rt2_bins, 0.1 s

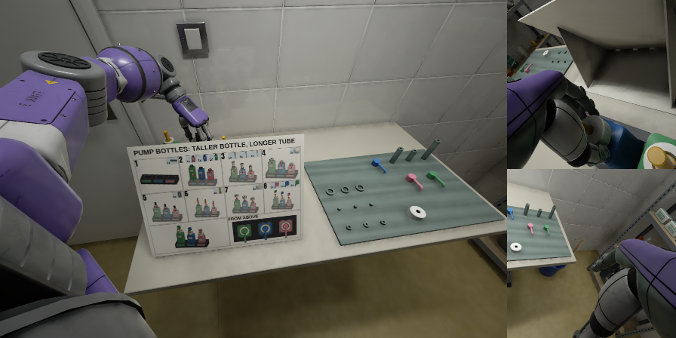R 439 -400 408, 0 0 -100, 100 0 0, 96, tips 15 -12 123, 21 106 124, 4 106 125, -13 107 122. L 440 510 152, 0 0 -100, -12 99 0, 39, tips 16 -20 125, 24 -73 125, 6 -74 125, -10 -42 56. Base. Head 37 46. Camera 134 48 558, 56 42 -72, 60 -80 0

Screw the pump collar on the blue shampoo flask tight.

0 128 128 128 128 128 128 0 128 128 128 128 128 128 128 128 128 128 128 128 128 128 128 128 129 165 143 129 129 128 128 127 128 128 127 128 128 128 128 128 128 128 128 128
